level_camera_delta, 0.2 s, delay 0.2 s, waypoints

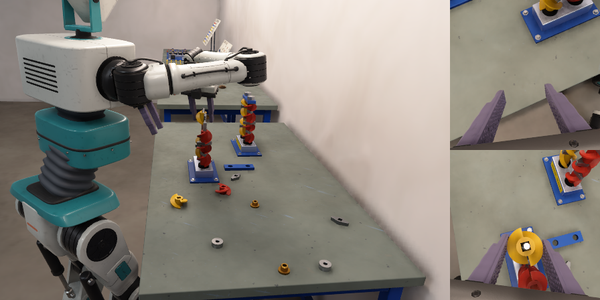R -63 416 1383, 11 91 41, 97 0 -25, 54. L -262 510 1501, 42 90 -6, -14 0 -99, 67. Base. Camera 629, 2 37 93, 100 -5 0

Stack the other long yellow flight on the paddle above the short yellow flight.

R500547500500499501489 L501500500500500500500 B500500500
